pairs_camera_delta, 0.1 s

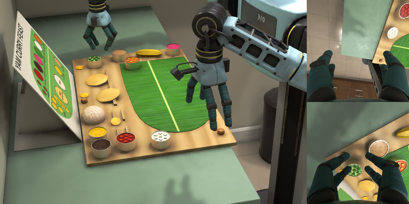R -190 -210 1875, 5 87 50, 96 10 -27, 34, tips 19 -26 131, 19 24 130, -19 24 131, -19 -25 130. L 128 17 1202, 4 86 51, -36 -46 81, 112, tips 19 66 131, 19 -66 131, -19 -66 131, -19 66 131. Base. Camera 843, -3 -86 -51

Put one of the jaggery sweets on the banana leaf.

R: position x=-37 y=-10 z=+22 rotation rx=+0.2 ry=-9.8 rz=-4.6 grip=+1 thumb thumb_x=+0 thumb_y=+0 thumb_z=+0 index index_x=+0 index_y=+0 index_z=+0 middle middle_x=+0 middle_y=+1 middle_z=+0 ring ring_x=+0 ring_y=+0 ring_z=+0 | L: position x=+0 y=+0 z=+0 | base forward=+0 left=+0 turn_left=+0.0
